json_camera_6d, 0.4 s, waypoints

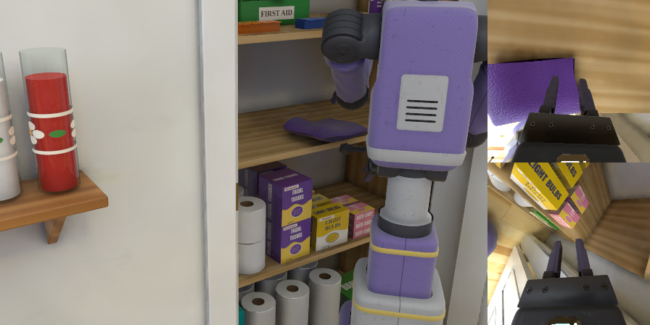R 363 33 1567, -12 50 86, 8 -85 51, 21. L 295 -195 1645, -26 64 73, 88 -16 45, 31. Camera 1357, 0 -94 -34
{"right": {"position": [0.363, 0.033, 1.567], "rotation": [-0.990, -0.130, -0.062, 0.080, -0.854, 0.515], "gripper": 0.021}, "left": {"position": [0.295, -0.195, 1.645], "rotation": [-0.408, -0.752, 0.518, 0.876, -0.164, 0.453], "gripper": 0.031}}

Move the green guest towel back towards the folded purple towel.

{"right": {"position": [0.363, 0.033, 1.567], "rotation": [-0.990, -0.130, -0.062, 0.080, -0.853, 0.515], "gripper": 0.021}, "left": {"position": [0.247, -0.184, 1.616], "rotation": [-0.428, -0.755, 0.496, 0.860, -0.172, 0.480], "gripper": 0.043}}
